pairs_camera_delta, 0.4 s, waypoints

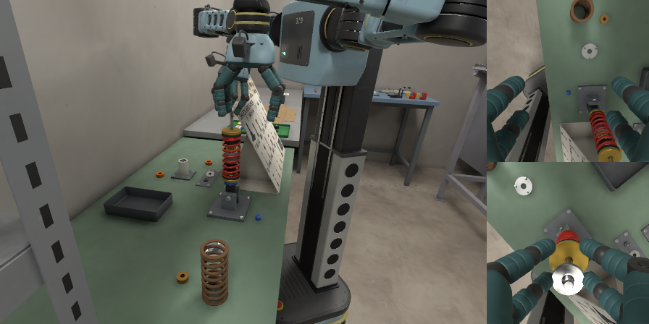R -45 -153 766, -19 94 27, -64 -33 69, 20, tips 19 -18 131, 19 18 131, -19 21 132, -19 -21 132. L 10 -100 520, -3 91 41, -96 -14 23, 77, tips 19 47 131, 19 -47 131, -19 -47 131, -19 47 131. Base. Camera 511, 3 -91 -40

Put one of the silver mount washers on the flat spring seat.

R: position x=-2 y=+43 z=+20 rotation rx=-0.1 ry=+0.0 rz=+0.0 grip=+1 thumb thumb_x=+0 thumb_y=+0 thumb_z=+1 index index_x=+0 index_y=+0 index_z=+0 middle middle_x=+0 middle_y=-37 middle_z=-20 ring ring_x=+0 ring_y=+38 ring_z=-20 | L: position x=+0 y=+0 z=+0 rotation rx=-0.1 ry=+0.0 rz=+0.0 grip=-1 thumb thumb_x=+0 thumb_y=+0 thumb_z=+0 index index_x=+0 index_y=+0 index_z=+0 middle middle_x=+0 middle_y=+0 middle_z=+0 ring ring_x=+0 ring_y=+0 ring_z=+0 | base forward=+0 left=+0 turn_left=+0.0
